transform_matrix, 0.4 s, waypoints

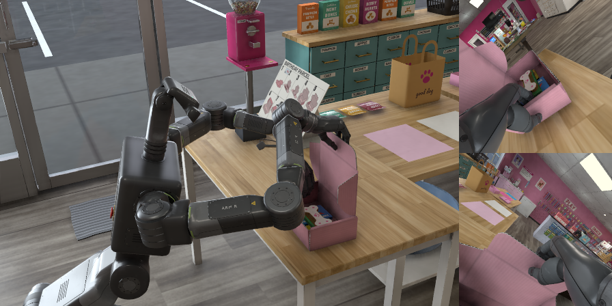R 644 27 1032, 39 7 -92, 90 19 39, 0, tips 15 39 125, 23 51 124, 4 51 126, -12 52 122, -28 55 109. L 545 132 804, 2 -10 -100, -18 98 -10, 4, tips 16 -41 123, 21 -60 124, 4 -60 124, -13 -61 121, -28 -61 109. Base. Camera 152 -1347 1738, 10 89 -45, 99 -14 -5
right matrix: -0.200 0.901 0.385 0.644 0.980 0.188 0.070 0.027 -0.009 0.391 -0.920 1.032; gripper: 0.000; thumb: 0.015 0.039 0.125; index: 0.023 0.051 0.124; middle: 0.004 0.051 0.126; ring: -0.012 0.052 0.122; little: -0.028 0.055 0.109
left matrix: -0.983 -0.184 0.019 0.545 -0.185 0.978 -0.096 0.132 -0.001 -0.098 -0.995 0.804; gripper: 0.004; thumb: 0.016 -0.041 0.123; index: 0.021 -0.060 0.124; middle: 0.004 -0.060 0.124; ring: -0.013 -0.061 0.121; little: -0.028 -0.061 0.109
base: 0.000 0.000 0.000

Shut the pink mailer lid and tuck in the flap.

right matrix: -0.189 0.795 0.577 0.635 0.982 0.153 0.111 0.025 0.000 0.588 -0.809 1.031; thumb: 0.019 0.073 0.107; index: 0.020 0.037 0.117; middle: 0.005 0.040 0.120; ring: -0.012 0.047 0.119; little: -0.027 0.052 0.109
left matrix: -0.982 -0.188 0.019 0.544 -0.188 0.977 -0.098 0.132 0.000 -0.100 -0.995 0.805; gripper: 0.000; thumb: 0.018 -0.062 0.114; index: 0.021 -0.050 0.120; middle: 0.004 -0.054 0.122; ring: -0.013 -0.059 0.121; little: -0.027 -0.059 0.108
